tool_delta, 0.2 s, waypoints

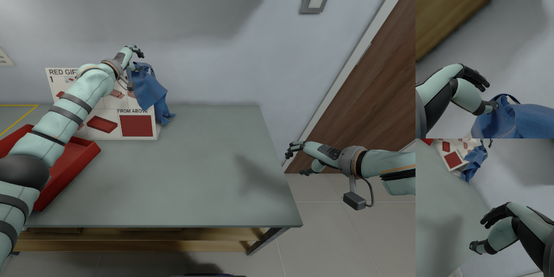R 242 363 246, -12 97 23, -48 -26 84, 39, tips 13 14 105, 18 65 105, 4 66 105. L -256 241 622, 23 57 79, -15 82 -55, 31, tips 13 -17 104, 17 -61 105, 3 -61 105. Base. Head 0 36. Camera 1314, 0 73 68, 100 0 0

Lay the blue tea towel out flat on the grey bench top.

R500500500500500500501t500500500i500500500m500500500 L502496499t500500500i500500500m500499500 B500500500 E501501
